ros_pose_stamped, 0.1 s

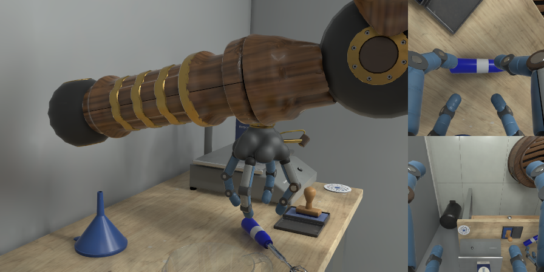R 523 -489 429, 0 0 -100, 0 100 0, 195, tips 0 -110 179, 109 0 179, 0 109 179, -109 0 179. L 573 147 89, 1 0 -100, -72 -70 0, 85, tips 0 52 179, 53 0 179, 0 -53 179, -53 0 179. Camera -282 546 422, 94 -29 -19, -29 -96 2
right_pose: {position: {x: 0.5232, y: -0.4888, z: 0.4290}, orientation: {x: 0.000, y: -1.000, z: 0.001, w: 0.001}}
right_gripper: {position: 0.1954}
right_thumb: {thumb_x: 0.0000, thumb_y: -0.1096, thumb_z: 0.1789}
right_index: {index_x: 0.1094, index_y: -0.0001, index_z: 0.1790}
right_middle: {middle_x: 0.0000, middle_y: 0.1094, middle_z: 0.1790}
right_ring: {ring_x: -0.1094, ring_y: -0.0001, ring_z: 0.1790}
left_pose: {position: {x: 0.5735, y: 0.1467, z: 0.0894}, orientation: {x: -0.921, y: 0.388, z: -0.002, w: 0.001}}
left_gripper: {position: 0.0854}
left_thumb: {thumb_x: 0.0000, thumb_y: 0.0524, thumb_z: 0.1786}
left_index: {index_x: 0.0527, index_y: 0.0000, index_z: 0.1790}
left_middle: {middle_x: -0.0001, middle_y: -0.0526, middle_z: 0.1790}
left_ring: {ring_x: -0.0527, ring_y: 0.0002, ring_z: 0.1790}

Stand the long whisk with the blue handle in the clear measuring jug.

right_pose: {position: {x: 0.5238, y: -0.4896, z: 0.4287}, orientation: {x: 0.000, y: -1.000, z: 0.000, w: 0.000}}
left_pose: {position: {x: 0.5725, y: 0.1499, z: 0.0755}, orientation: {x: -0.921, y: 0.388, z: 0.002, w: 0.001}}
left_gripper: {position: 0.0853}
left_thumb: {thumb_x: 0.0000, thumb_y: 0.0525, thumb_z: 0.1786}
left_index: {index_x: 0.0523, index_y: 0.0000, index_z: 0.1789}
left_middle: {middle_x: -0.0001, middle_y: -0.0527, middle_z: 0.1790}
left_ring: {ring_x: -0.0528, ring_y: 0.0002, ring_z: 0.1790}
